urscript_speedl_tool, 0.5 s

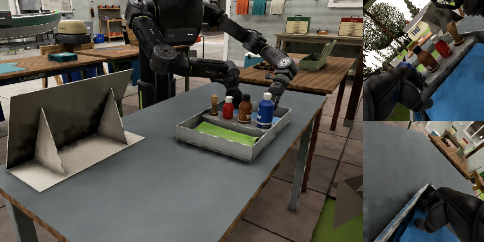R 229 427 1231, -8 99 -13, 50 15 85, 23, tips 13 21 104, 17 57 105, 3 58 105, -10 59 102, -23 60 92. L 356 378 1070, -13 98 -16, 62 21 75, 27, tips 12 -20 104, 18 -58 105, 3 -59 105, -11 -59 102, -23 -60 92. Base. Camera 1260, 0 37 93, 100 0 0

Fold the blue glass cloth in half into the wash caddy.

speedl(in_tool([-0.002, 0.002, 0.005, 0.00, 0.00, 0.00]), a=5) # right
rq_move(180) # right
set_thumb([0.000, 0.000, 0.000]) # right
set_index([0.000, 0.000, 0.000]) # right
set_middle([0.000, 0.000, 0.000]) # right
set_ring([0.000, 0.000, 0.000]) # right
set_little([0.000, 0.000, 0.000]) # right
speedl(in_tool([0.006, 0.011, -0.016, 0.00, 0.00, 0.00]), a=5) # left
rq_move(170) # left
set_thumb([0.000, 0.000, 0.000]) # left
set_index([0.000, 0.000, 0.000]) # left
set_middle([0.000, 0.000, 0.000]) # left
set_ring([0.000, 0.000, 0.000]) # left
set_little([0.000, 0.000, 0.000]) # left
set_base([0.000, 0.000, 0.000])
